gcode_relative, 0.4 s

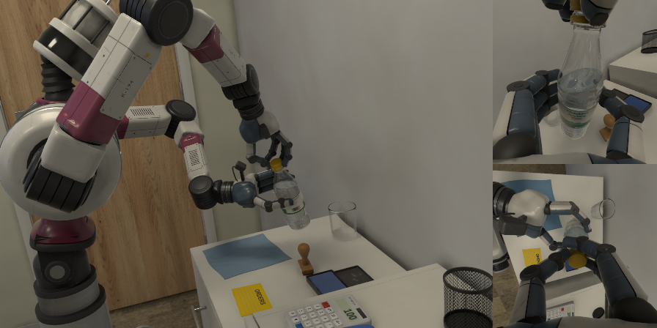R 574 -4 296, 31 21 -93, 95 -1 31, 19, tips 0 -16 143, 23 -8 139, 0 21 147, -23 19 147. L 612 13 202, 88 -48 -2, -45 -82 -36, 51, tips 0 41 145, 23 -28 145, 0 -29 146, -23 -29 146. Camera 218 -1171 668, 23 93 -29, 95 -27 -12

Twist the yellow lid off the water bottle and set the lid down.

T1 G91 G1 X-4.5 Y-4.2 Z-2.4 A-15.4 B-4.1 C41.2 S4.1
T2 G91 G1 X0.0 Y0.0 Z0.0 A0.0 B0.0 C0.0 S37.0
